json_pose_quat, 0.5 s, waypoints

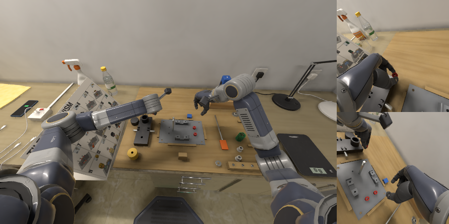R 520 -127 177, 0 0 -100, 86 50 0, 17, tips 15 24 125, 15 69 126, 6 43 74, -10 40 66, -22 40 59. L 574 115 87, 19 -19 -96, -71 -70 0, 3, tips 15 -34 124, 16 -60 125, 6 -44 65, -10 -41 58, -22 -40 53. Base. Head 3 48. Camera 113 4 611, 66 3 -75, 5 -100 0
{"right": {"position": [0.520, -0.127, 0.177], "rotation": [0.001, 0.498, 0.867, 0.000], "gripper": 0.017, "thumb": [0.015, 0.024, 0.125], "index": [0.015, 0.069, 0.126], "middle": [0.006, 0.043, 0.074], "ring": [-0.010, 0.040, 0.066], "little": [-0.022, 0.040, 0.059]}, "left": {"position": [0.574, 0.115, 0.087], "rotation": [0.050, 0.914, -0.384, 0.124], "gripper": 0.003, "thumb": [0.015, -0.034, 0.124], "index": [0.016, -0.060, 0.125], "middle": [0.006, -0.044, 0.065], "ring": [-0.010, -0.041, 0.058], "little": [-0.022, -0.040, 0.053]}, "base": [0.000, 0.000, 0.000], "head": [0.052, 0.841]}

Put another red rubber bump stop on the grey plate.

{"right": {"position": [0.520, -0.128, 0.177], "rotation": [0.002, 0.498, 0.867, 0.000], "little": [-0.021, 0.040, 0.059]}, "left": {"position": [0.498, 0.042, 0.087], "rotation": [0.061, 0.877, -0.462, 0.116], "gripper": 0.000, "thumb": [0.016, -0.046, 0.120], "index": [0.018, -0.048, 0.121], "middle": [0.006, -0.045, 0.063], "ring": [-0.010, -0.042, 0.056], "little": [-0.022, -0.041, 0.051]}}
